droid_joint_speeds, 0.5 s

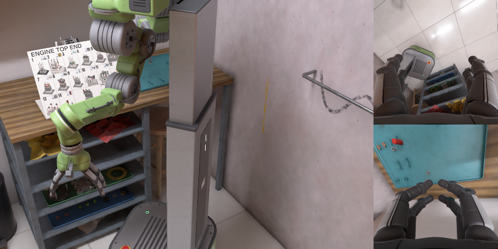R joints 46 29 41 39 35 -137 -38, 416 -647 973, -18 -20 -96, 76 59 -27, 10, tips 18 -13 146, 18 13 147, -18 13 146, -18 -13 146. L joints 87 -64 96 74 130 135 -115, 96 468 924, 0 0 -100, 93 37 0, 126, tips 18 74 147, 18 -74 147, -18 -74 147, -18 74 147. Torso joints 737. Base. Camera -506 1272 1782, 26 -80 -54, -95 -32 2

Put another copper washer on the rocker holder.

[0.58, 0.04, -0.17, -0.03, 0.14, 0.24, -0.49, 0.92, 0.000, 0.000, 0.000, 0.000, 0.000, 0.000, 0.000, 0.000, 0.000, 0.000, 0.000, 0.000, 0.00, 0.00, 0.00, 0.00, 0.00, 0.00, 0.00, 0.00, 0.000, 0.000, 0.000, 0.000, 0.000, 0.000, 0.000, 0.000, 0.000, 0.000, 0.000, 0.000, 0.000, 0.000, 0.000, 0.000]
